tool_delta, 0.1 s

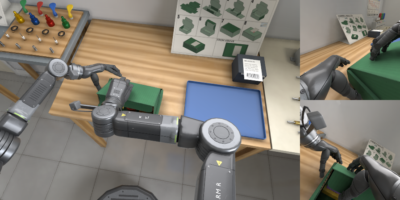R -135 615 358, -8 91 41, 27 -37 89, 70, tips 16 -12 122, 22 72 128, 4 74 127, -13 74 123, -28 68 109. L -182 676 435, 51 83 -23, -60 14 -79, 96, tips 15 12 123, 21 -102 125, 4 -107 126, -13 -107 122, -28 -104 103. Base. Camera 1528, -1 89 46, 100 1 0

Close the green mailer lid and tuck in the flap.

R500490498498499499504t500497499i500504498m500505498r500504499l500507500 L500500500500500500499t500501501i500497499m500500500r500500500l500499499 B500500500
